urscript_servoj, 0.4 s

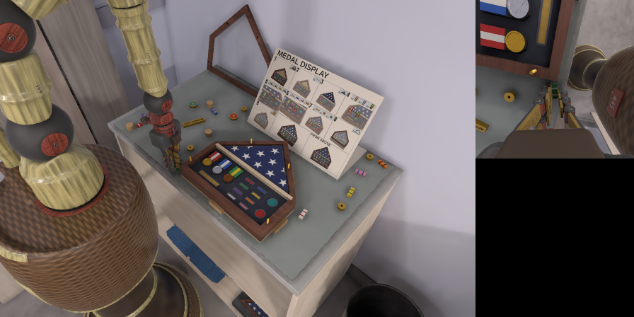R joints 1 6 49 121 0 3 79, 337 -3 45, 1 0 -100, -98 -17 -1, 11. Torso joints 334. Base. Camera -90 -664 909, 51 44 -74, 65 -76 0
servoj([0.0132, 0.1010, 0.8511, 2.1194, 0.0071, 0.0555, 1.3751])
rq_move(233)
set_torso([0.334])
set_base([0.000, 0.000, 0.0000])

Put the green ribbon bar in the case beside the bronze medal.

servoj([0.1010, -0.0621, 0.6924, 2.2152, 0.0014, 0.2867, 1.3292])
rq_move(241)
